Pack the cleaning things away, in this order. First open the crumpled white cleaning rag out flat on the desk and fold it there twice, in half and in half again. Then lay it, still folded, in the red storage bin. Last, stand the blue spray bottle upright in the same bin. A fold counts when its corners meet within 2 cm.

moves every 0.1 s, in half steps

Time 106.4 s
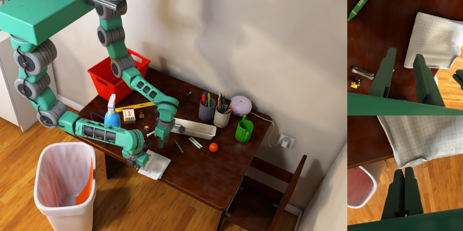C545 R484856515509598516587500451004e389795538 L511845541495600493451491413030e459789622

R476490473504500498540
R487496487503500500540
R497498495500500500537
hold
hold
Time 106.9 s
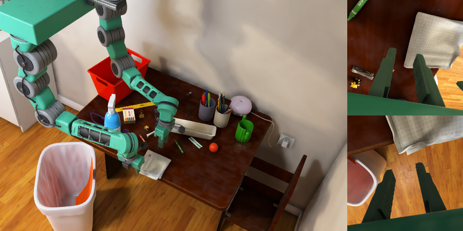C545 R480854510511598518587500451040e388794539 L511845541495600493451491413030e458789622

hold
hold
hold
R499502502492500491494 L499504482496500502494
R497504500482500481487 L496508463493500502487
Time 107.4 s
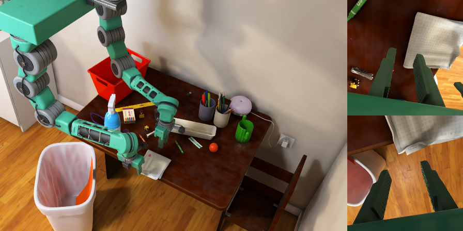C545 R480854510513598516587497451050e386795539 L511845540495600492451490413030e459789621

R494506501476498476500 L493510454492500504500
R497504500474498474481 L493512454492500504480
R500502500476500473500 L497510452492500504500
R498504499474500472481 L497510452492500504489
R498504499473500473500 L495510452492500504500
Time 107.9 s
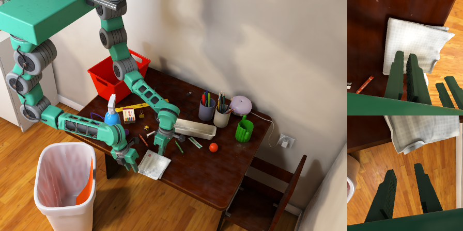C545 R479855510535593494583466456026e368794546 L510848527491599485452483414004e462788615

R500504500476498473496 L495514455492500504495
R508508503477498471500 L496520461493500502500
R515512504478496473500 L494528469494500501500
R522516505480496474500 L493534479
R526520506483496476500 L494536488
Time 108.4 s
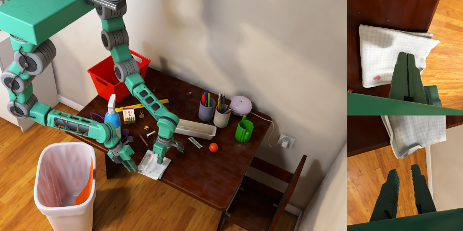C545 R481857510554581478574441467022e356791547 L508854519489598481452478415000e464786610

R526522503490496484500 L496534492
R523520500496498492500 L498528496
R521516499 L500524500
R517518498498498499492 L500520500
R510512497 L500512500
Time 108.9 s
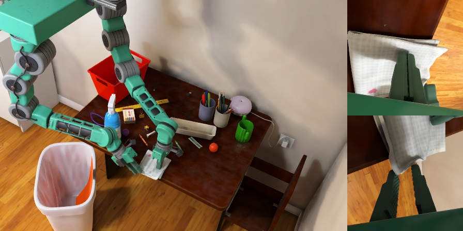C545 R488862511563573474568432473022e358793545 L508862517489597480452478415000e465786609

R504508498500500500478
R503502500
R503502500
R503502500
hold
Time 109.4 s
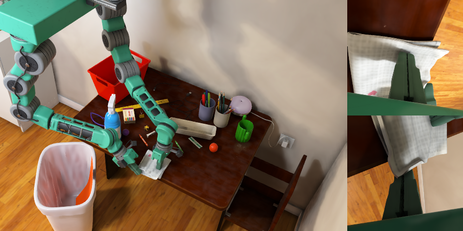C545 R489864510563573474568432473002e359793545 L508863517489597480452478415000e465787609

hold
hold
hold
R496496502
R492492504
R491490505
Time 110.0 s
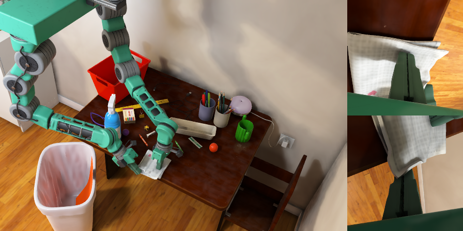C545 R488863511563573474568432472002e358793545 L508863517489597480452478415000e465787609

R492488507
R491490505
R491490505
hold
hold
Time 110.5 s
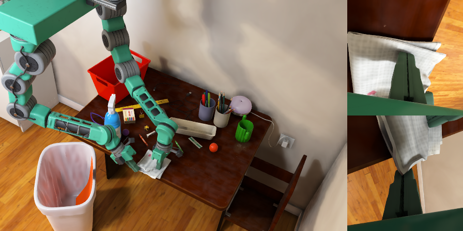C545 R486860512563573474568432472002e356792545 L508863517489597480452478415000e465787609

hold
R499500502
R499500502500502500512
R497498500
R497498500
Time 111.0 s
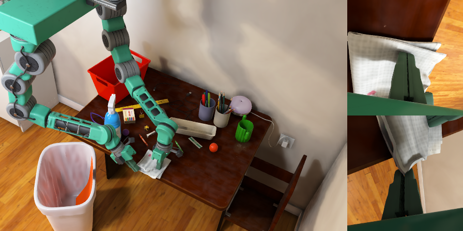C545 R486860512563573474568432472005e356792545 L508863517489597480452478415000e465787609

hold
R498498499500500500510
R493496487502500501500
R487496474505500504508 L500496500500500500510
R486494473513502513500 L502484501500500500507
